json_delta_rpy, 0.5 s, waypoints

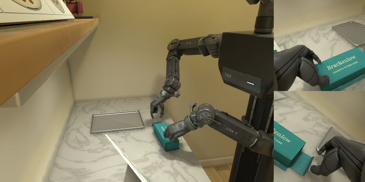R 370 -271 886, 5 16 -99, 100 -9 4, 21, tips 13 16 104, 12 62 105, 5 37 62, -8 34 55, -17 33 50. L 390 -74 893, -3 -47 -88, -100 8 -1, 25, tips 13 -13 104, 13 -65 105, 5 -37 62, -8 -34 55, -18 -33 50. Base. Camera 768 563 1408, -30 -88 -37, -94 33 -2

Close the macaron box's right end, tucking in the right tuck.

{"right": {"position": {"x": -3.7, "y": -16.2, "z": -32.7}, "rotation": {"roll": -9.2, "pitch": -0.7, "yaw": -0.6}, "grip": 0.25, "thumb": {"thumb_x": -0.1, "thumb_y": 0.2, "thumb_z": 0.0}, "index": {"index_x": 0.3, "index_y": 0.1, "index_z": 0.6}, "middle": {"middle_x": 0.0, "middle_y": 0.2, "middle_z": -0.4}, "ring": {"ring_x": 0.0, "ring_y": 0.0, "ring_z": -0.5}, "little": {"little_x": 0.2, "little_y": 0.0, "little_z": 0.1}}, "left": {"position": {"x": -1.9, "y": -5.3, "z": -22.2}, "rotation": {"roll": -1.8, "pitch": 0.5, "yaw": -0.2}, "thumb": {"thumb_x": -0.5, "thumb_y": -0.9, "thumb_z": 0.9}, "index": {"index_x": -0.3, "index_y": -0.6, "index_z": 0.0}, "middle": {"middle_x": 0.2, "middle_y": 0.0, "middle_z": -0.1}, "ring": {"ring_x": 0.0, "ring_y": 0.0, "ring_z": -0.1}, "little": {"little_x": 0.3, "little_y": 0.0, "little_z": 0.0}}}
